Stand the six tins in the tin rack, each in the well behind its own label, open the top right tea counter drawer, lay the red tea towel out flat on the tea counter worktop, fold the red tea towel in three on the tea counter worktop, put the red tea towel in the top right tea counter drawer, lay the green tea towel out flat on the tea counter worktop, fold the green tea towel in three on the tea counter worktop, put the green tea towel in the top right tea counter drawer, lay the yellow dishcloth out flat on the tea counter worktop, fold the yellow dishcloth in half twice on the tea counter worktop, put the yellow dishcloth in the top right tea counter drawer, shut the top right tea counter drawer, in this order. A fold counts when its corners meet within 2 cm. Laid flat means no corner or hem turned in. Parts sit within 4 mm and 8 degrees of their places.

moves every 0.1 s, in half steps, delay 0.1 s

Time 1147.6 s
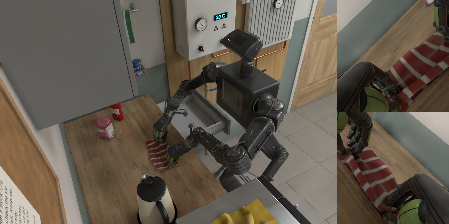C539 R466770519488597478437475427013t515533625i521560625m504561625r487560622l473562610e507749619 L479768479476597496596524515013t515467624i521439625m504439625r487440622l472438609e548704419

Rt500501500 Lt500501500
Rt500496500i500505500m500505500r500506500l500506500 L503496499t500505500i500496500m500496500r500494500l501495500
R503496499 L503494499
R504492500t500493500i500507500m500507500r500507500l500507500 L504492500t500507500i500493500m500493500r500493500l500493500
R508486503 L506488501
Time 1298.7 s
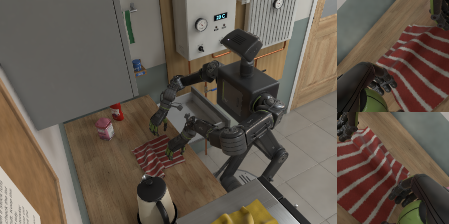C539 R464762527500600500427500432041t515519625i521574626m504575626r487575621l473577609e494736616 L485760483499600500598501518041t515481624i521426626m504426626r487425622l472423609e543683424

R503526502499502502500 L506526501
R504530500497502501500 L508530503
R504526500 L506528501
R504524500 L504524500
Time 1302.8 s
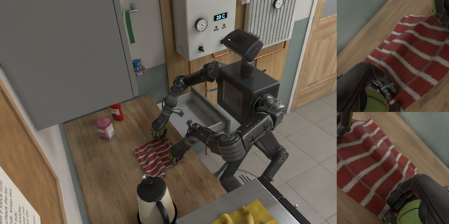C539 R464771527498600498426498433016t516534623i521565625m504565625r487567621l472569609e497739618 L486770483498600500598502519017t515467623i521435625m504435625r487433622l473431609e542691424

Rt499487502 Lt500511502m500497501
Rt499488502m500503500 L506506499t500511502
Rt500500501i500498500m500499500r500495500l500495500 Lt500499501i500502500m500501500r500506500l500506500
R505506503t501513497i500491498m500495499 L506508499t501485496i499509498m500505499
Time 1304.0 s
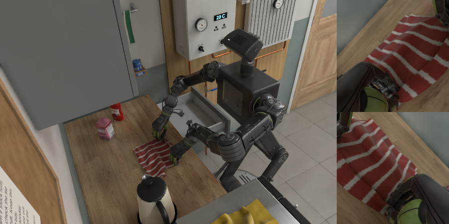C539 R464772528498600498426497433000t517545621i520559624m504558623r487558621l472560609e498739619 L486770483497600500598503518000t516455621i521441624m504442624r487443622l473441609e542691424

Rt501512495i500490497m500497499r500498500l500498500 Lt500497499i500506498m500501500r500502500l500502500
Rt501512495m500497499 L504508498t501497499i500505499
Rt501517492i499488496m500496499 Lt502489496i500509498m500503500
Rt502518491i499487496 Lt503481491i499513495m501505498
R503508502t502519491l500499500 Lt503480490i499514495r500501500l500501500
Ri500486495m500496499r500499500 Lt503479490m500505498
Rt502519491l500499500
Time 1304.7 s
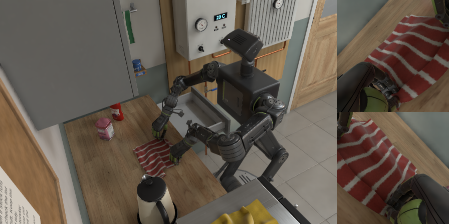C539 R464772527498600498426497433000t516546621i520559624m504556623r487556621l473558609e497739618 L486770483497600500598503518000t516456621i521442625m505444623r487445622l472443609e542691424

R503508502t502520490i500485494m501495498r500498500l500499500 L504508498i499515494r500501500l500501500
Rl500498500 Lt503479489i499516494m501505498r500502500l500502500
L504506498
hold
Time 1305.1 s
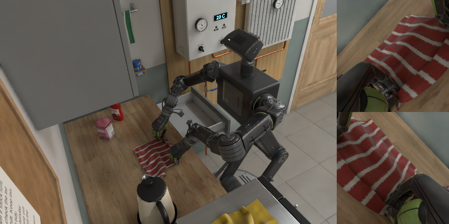C539 R464772527498600498426497433000t517546621i521559624m505556624r487554621l473556609e497739618 L486770484497600500598502518000t516455621i520442625m505445624r487447622l472446609e542691424

Lm500505498
L504508498t503478489
L504508498498500499500
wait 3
R500476496503502499500 L496478491499496506500
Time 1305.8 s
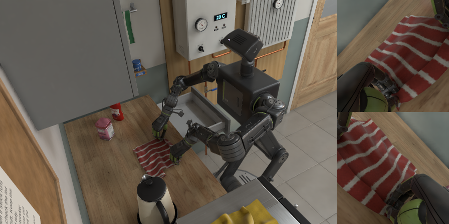C539 R464772527498600498426497433000t517546621i521559624m505556624r487554621l473556609e497739618 L486770484497600500598503518000t515455622i520442625m504445624r487447622l472446609e542691424

R495446492502504501500 L488450485495494516500
R491426487497504505500i499484494 L480432483493494522500i500517493e509468496
R490428486496504507500 L482430484494494520500e510466495
R485430486495504508500 L482430484494496520500e513470491
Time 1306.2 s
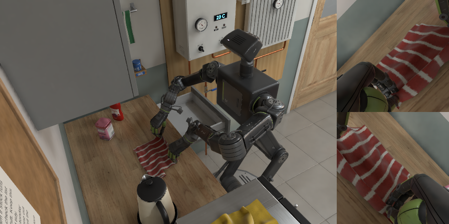C539 R462761526496600497424496435000t517547621i522559625m505556624r487554621l473556609e493737614 L482760480486599496597515522000t516455621i522441625m504445624r487447622l472446609e544686423

R480428483492504509500m500495498 L477430481494496520500r500501500e513470494
R475434480492504509500i497484494r500499500 L475436480494496520500e512474496
R471436479494504510500 L473436479494496520500e513478494
R469432478494504510500 L471434479494498520500e512476496
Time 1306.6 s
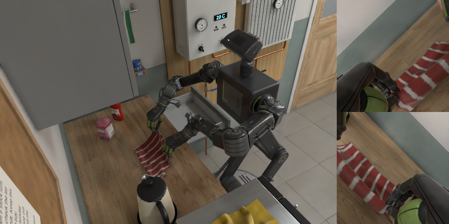C539 R456747522490599492423487438000t516547621i522559625m504555624r487554621l473556609e487733609 L476745476471595492593530524000t517454621i523441625m504445624r487448622l472446609e547680421

R469436478492504509500t503520490m500495498 L472438478494498520500
R467438477492502509500 L472438478493496522500
R465440476492502509500l500499500 L470438476493496522500m500505497
R465440476494504510500i499483494 L467442477496496518500e507482500
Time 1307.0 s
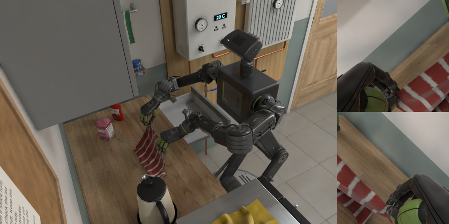C539 R448733517483598487423479440000t516547621i521559625m504555624r487553621l473556609e482729602 L469732472457590487586544524000t517454621i523441625m504445624r487448622l472446609e549676421

R467440477494504510500m500494498r500499500 L467442477497498517500
R467442477495502508500t503521489i499483493 L467442477496498514500m501505498
R464442478493500507500i499483493l500499500 L464442475496498510500
R463442477493500507500i499482493m501494497 L462442474497498508500e505480503
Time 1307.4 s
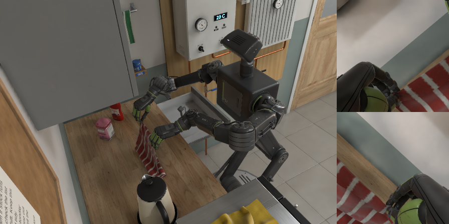C539 R440721511477596484423472443000t515546621i520558625m503555624r487552621l473555609e478724595 L461720466448584484580554524000t517454621i523441625m504446624r487448622l472446609e551672421

R463444477496502507500 L462444474497500508500e505480503
R461446476496502507500r500499500 L461446476497500508500e501484506
R462446474496502507500 L459448475499498509500e496492507
R459446475496502507500t504522489 L459446475499498509500e495490508
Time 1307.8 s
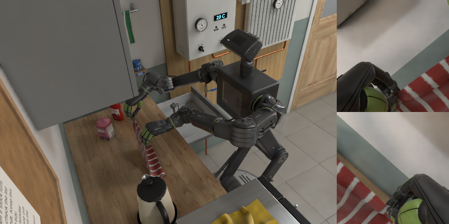C539 R431709506472594480424466445000t515546621i520558626m504555624r487552621l473554609e475718587 L451708461444581482577559524000t517454621i523441625m504446624r487448622l472446609e551669422

R458446474495502508500 L459446472497498508500e494490510
R458448474495502508500 L457448471497498508500e491494511
R458450474496500507500 L456450472497500508500e487496513
R456450472496500507500l500499500 L456448472496500510500e486494515
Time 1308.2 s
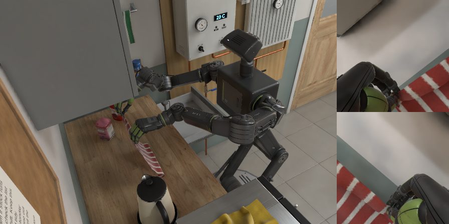C539 R421698500468592478425461447000t515546622i519558626m504555624r487551621l473554609e473710579 L441697455440578480574563524000t517454621i523441625m504446624r487448622l472446609e550666424

R454450471495502508500 L454450471496498510500e484496518
R453452473495502508500 L452452470497498508500e480498521
R457456475496502507500 L456456472497498508500e477500521
R475470484 L475470484
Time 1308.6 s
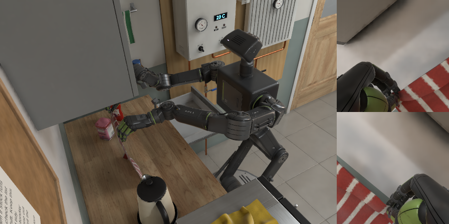C539 R410688494463590475427456448000t515546622i519558626m504555624r487551621l473553609e472702571 L430687449436574478570567523000t517454621i523441625m504446624r487448622l472446609e546665428

R493488496
hold
hold
R503498502497500501500 L503498499
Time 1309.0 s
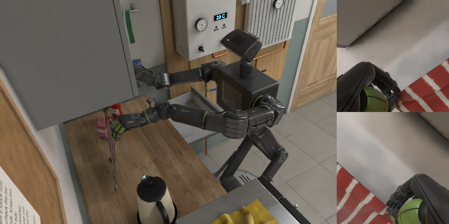C539 R407686493462589475427455449000t515546622i519558626m504555624r487551621l473553609e472701570 L428684447435573477569569523000t517454621i523441625m504446624r487448622l472446609e545665429

hold
Rt504522488
R503498499
hold
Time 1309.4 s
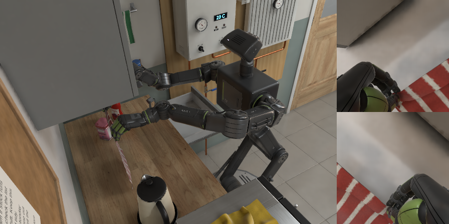C539 R407686493462589474427454450000t515546622i519558626m504555624r487551621l473553609e472701570 L428685447435573477569569523000t517454621i523441625m504446624r487448622l472446609e545665429

hold
hold
hold
hold
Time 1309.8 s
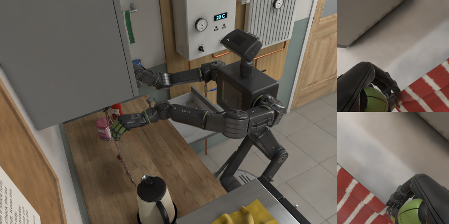C539 R407686492462589474427454450000t515546622i519558626m504555624r487551621l473553609e472701570 L428685447435573477569569523000t517454621i523441625m504446624r487448622l472446609e545665429

hold
hold
hold
hold
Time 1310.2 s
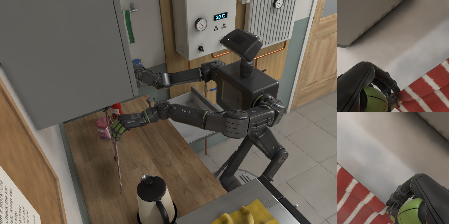C539 R407686492462589474427454450000t515546622i519558626m504555624r487551621l473553609e472701570 L428685447435573477569569523000t517454621i523441625m504446624r487448622l472446609e545665429

hold
hold
hold
hold
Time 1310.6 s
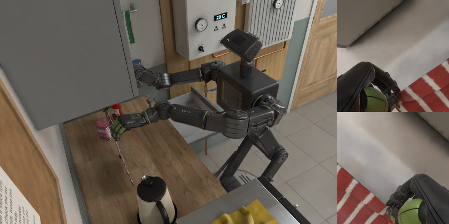C539 R407686492462589474427454450000t515546622i519558626m504555624r487551621l473553609e472701570 L428685447435573477569569523000t517454621i523441625m504446624r487448622l472446609e545665429

hold
hold
hold
hold
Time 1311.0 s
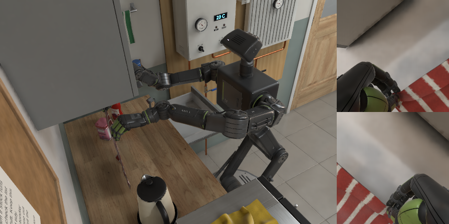C539 R407686492462589474427454450000t515546622i519558626m504555624r487551621l473553609e472701570 L428685447435573477569569523000t517454621i523441625m504446624r487448622l472446609e545665429

hold
hold
hold
hold
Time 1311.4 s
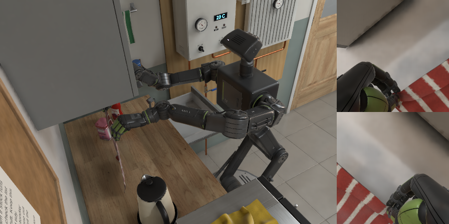C539 R407686492462589474427454450000t515546622i519558626m504555624r487551621l473553609e472701570 L428685447435573477569569523000t517454621i523441625m504446624r487448622l472446609e545665429

hold
hold
hold
hold
